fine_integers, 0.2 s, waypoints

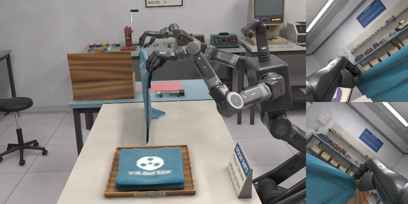R 727 -313 402, 64 3 -77, 77 4 64, 0, tips 16 37 125, 21 51 126, 5 53 126, -12 47 122, -27 49 109. L 668 301 387, 64 3 -77, -77 -4 -64, 0, tips 15 -38 125, 22 -52 126, 5 -50 126, -13 -47 122, -28 -49 109. Base. Camera 613 2078 783, 3 -95 -30, -100 -1 -4
72713,-31335,40164,17782,18702,6805,42,1585,3675,12469,2142,5143,12599,508,5291,12617,-1240,4704,12199,-2718,4913,10946,66806,30111,38698,-18583,17647,-6389,0,1508,-3847,12504,2238,-5162,12609,486,-5032,12567,-1258,-4693,12152,-2806,-4865,10944,0,0,0

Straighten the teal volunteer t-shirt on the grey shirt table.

72790,-31355,40292,17814,18645,6807,0,1970,7302,10626,1876,3003,11582,502,4120,11993,-1240,4698,12199,-2709,4909,10946,66788,30127,38765,-18626,17597,-6360,11,2020,-7575,10559,1831,-2883,11581,481,-4033,11946,-1248,-4703,12108,-2797,-4862,10944,12,13,2
